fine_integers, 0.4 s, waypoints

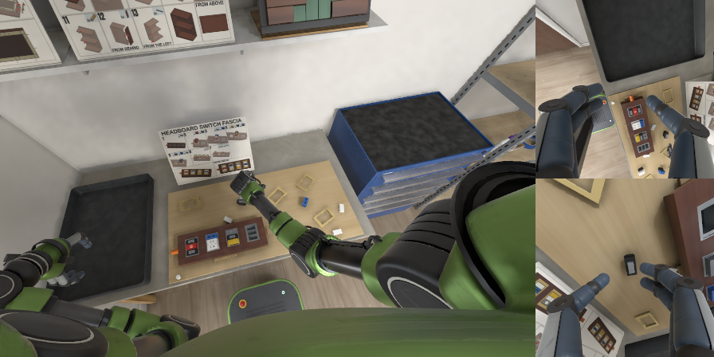R 569 -23 107, 3 12 -99, -91 41 2, 41, tips 0 -30 145, 12 28 146, -12 29 146. L 335 466 380, 20 14 -97, 93 -33 14, 59, tips 0 39 145, 12 -38 147, -12 -38 146. Base. Head -14 59. Camera 99 -14 1010, 50 -12 -86, -24 -97 0
56860,-2293,10715,-16561,25549,1265,4137,0,-2991,14542,1151,2844,14634,-1152,2868,14642,33522,46594,37994,25287,18205,3891,5946,0,3880,14549,1151,-3791,14683,-1152,-3762,14649,0,0,0,-2426,10288

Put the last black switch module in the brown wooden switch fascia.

56638,292,6892,-17521,24958,1511,4148,0,-3002,14540,1151,2898,14630,-1152,2882,14637,33531,46596,38004,25304,18214,3889,5946,0,3854,14552,1152,-3803,14685,-1152,-3795,14653,0,-19,-2,-2398,10290
